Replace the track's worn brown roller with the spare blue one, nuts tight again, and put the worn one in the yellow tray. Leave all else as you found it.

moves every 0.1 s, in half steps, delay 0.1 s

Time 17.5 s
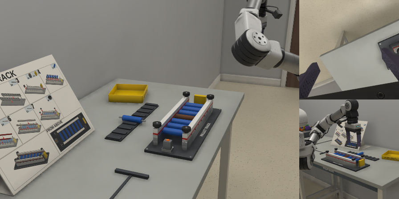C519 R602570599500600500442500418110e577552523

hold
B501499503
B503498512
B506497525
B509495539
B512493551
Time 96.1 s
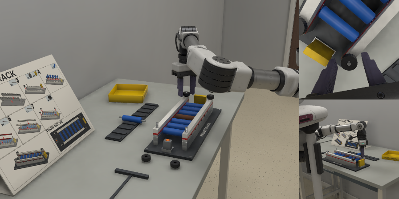C519 R536612586500600500412500452044e548566498

R500500500500500500460
R500500500500500500460
R500500500500500500460
hold
R500500500500500500461
R500500500
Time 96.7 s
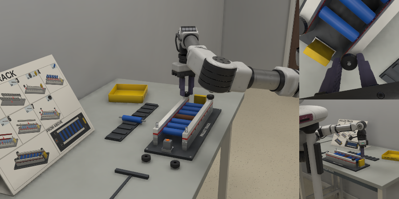C519 R536612586500600500412500452027e548566498

hold
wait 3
R500500500500450500500
R500500500500402500500
R500500500500374500500
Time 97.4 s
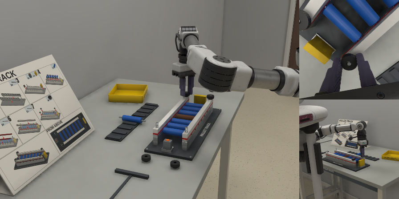C519 R536612586500600500432500427027e548564497

R500500500500374500500
R500502500500372500500
R500502500500372500500
R501502498500372500500
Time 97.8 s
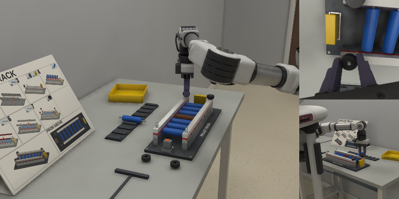C519 R537612586500600500514500401027e550557497

R501502498500374500500
R501502498500374500500e507482498
R501502498500372500500e504492499
R501502496500372500500e504490499
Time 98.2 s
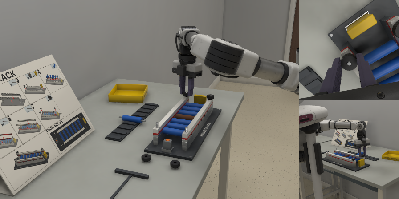C519 R536612586500600500585500448027e551553497

R501502496500372500500e501502498
R501502496500374500500
R501502496500374500500e498508499
R501502496498372499500e498504499
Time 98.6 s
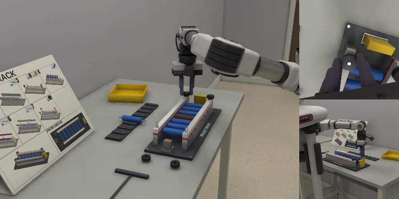C519 R536612587500600500594500533027e552552497

R501502496498372499500e496510501
R501502496498372499500e499500502
R503502497498374499500
R503502497499374498500e500500500
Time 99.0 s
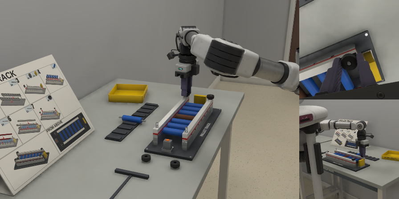C519 R536612587500600500534500594027e552552497

R503502497501372498500e500500500
R503502497501372498500e496514499
R502502499500372500500e498506499
R502502499500374500500
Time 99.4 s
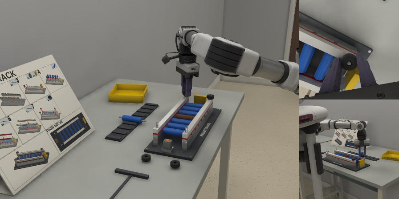C519 R536612586500600500448500586027e552553497

R502502499500382500514
R502502499500420500510
R502502499501462498500
hold
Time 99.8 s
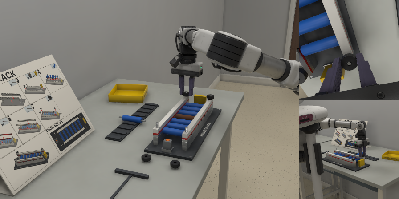C519 R536612586500600500410500543027e553548498

R502502499500498500500
hold
hold
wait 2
R500500500500550500500
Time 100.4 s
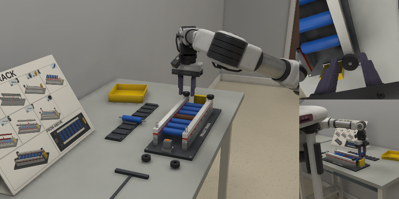C519 R536612586500600500409500542037e553548497

R500500500500598500500
R500502500500626500500e484546497
R500500500500626500500
R500500500500628500500
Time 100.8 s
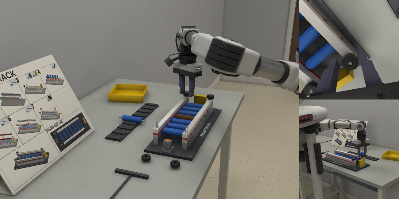C519 R536612586500600500453500588037e551555497

R498500499500628500500
R500500500500628500500
R500500500500626500500
R500500500500626500500
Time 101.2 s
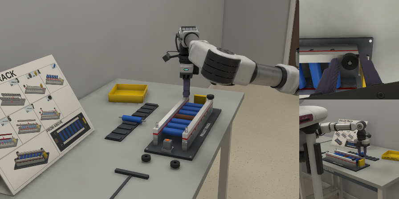C519 R536612586501600500539500592037e549561497

R500500500500626500500e491536504
R500500500500628500500
R502500501500628500500
R500500500500628500500e502492501
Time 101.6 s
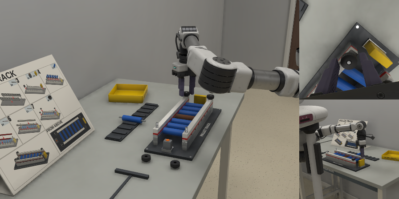C519 R537612586500600500596500528037e547568497

R500500500500626500500
R498500499500626500500
R499500502500628500500e499500502
R500500500500628500500e502488499
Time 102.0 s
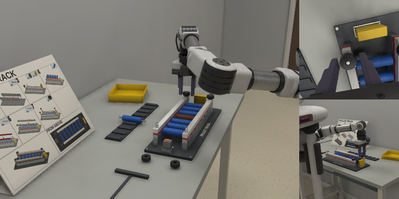C519 R536612586500600500583500444037e547568497

R501498498500626500500
R500502500500626500500
R498502501500628500500e500498500
R499500502500628500500e502488501
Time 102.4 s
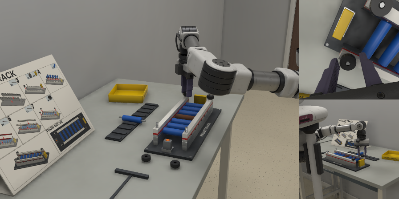C519 R536612586499600500508500400037e547568497

R500498500500626500500
R500500500500626500500
R500500500500620500482
R502500501500582500500
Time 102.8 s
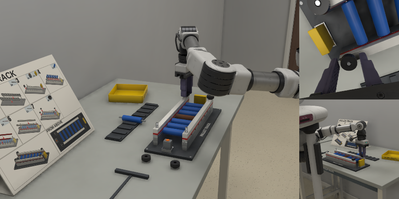C519 R536612586500600501428500430037e547570498

R500500500500538500500
hold
hold
hold
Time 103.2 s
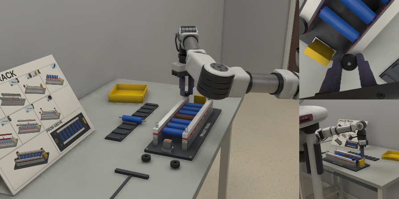C519 R536612586500600501412500452026e547571498

hold
R500500500500500500492
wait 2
R500500500500452500500
R500500500500402500500
R500500500500374500500
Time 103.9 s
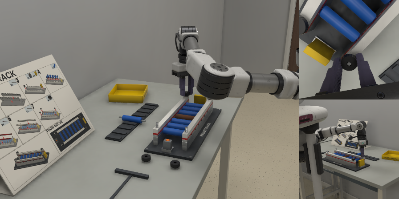C519 R536612586500600501424501435026e547569498

R500500500500372500500
R501500498500372500500
R501500498500374500500
R501500498498374499500
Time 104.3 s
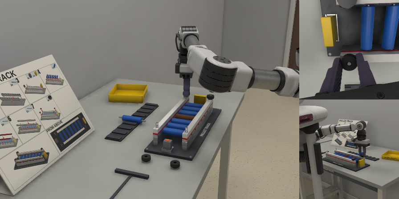C519 R537612586499600501503501400026e549563497

R501500498500372500500
R501500498500372500500
R501500498500372500500
R501500498500374500500
